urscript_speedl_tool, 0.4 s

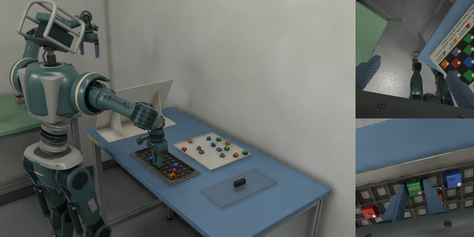R -92 880 1515, -1 100 0, -60 -1 80, 29. L -500 502 2089, 0 100 0, 83 0 -56, 110. Base. Camera 910, 0 40 92, 100 0 0

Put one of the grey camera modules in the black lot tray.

speedl(in_tool([0.000, 0.000, -0.024, 0.00, 0.00, -0.01]), a=5) # right
rq_move(188) # right
speedl(in_tool([0.000, 0.000, 0.000, 0.00, 0.00, 0.00]), a=5) # left
rq_move(0) # left
set_base([0.000, 0.000, 0.000])
